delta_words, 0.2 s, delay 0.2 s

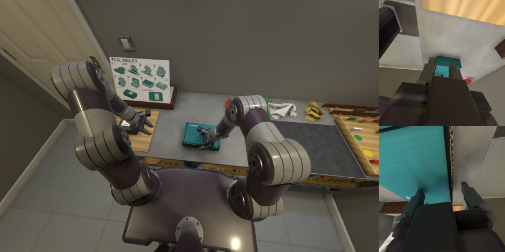R 77 775 367, -40 90 18, -15 12 -98, 94. L -229 661 387, 38 92 3, 10 -8 99, 40. Base. Head 6 58. Camera 858, 0 85 53, 100 0 0

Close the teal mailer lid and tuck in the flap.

R left 2 down 2 near 7 tipnear 2 L right 0 B500500500
